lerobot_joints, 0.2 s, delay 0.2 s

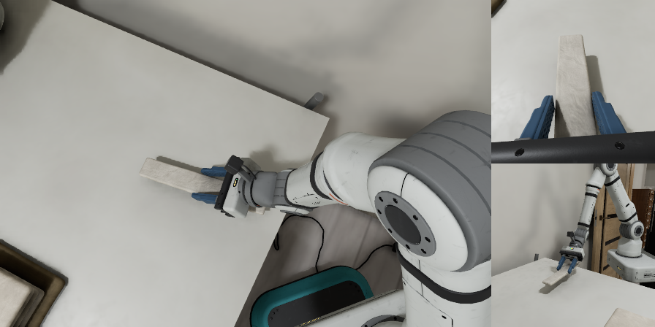R joints -15 28 139 133 45 12, 500 234 59, 48 66 -57, 81 -59 -1, 47. Torso joints 434. Camera 250 231 807, 33 -12 -94, -32 -95 1
{"j1.pos": -14.6, "j2.pos": 28.2, "j3.pos": 138.7, "j4.pos": 133.2, "j5.pos": 45.4, "j6.pos": 12.0, "grip.pos": 43, "t1.pos": 434.0}

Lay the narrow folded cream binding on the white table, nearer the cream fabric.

{"j1.pos": -22.3, "j2.pos": 27.0, "j3.pos": 142.0, "j4.pos": 129.8, "j5.pos": 47.5, "j6.pos": 10.6, "grip.pos": 39, "t1.pos": 434.0}
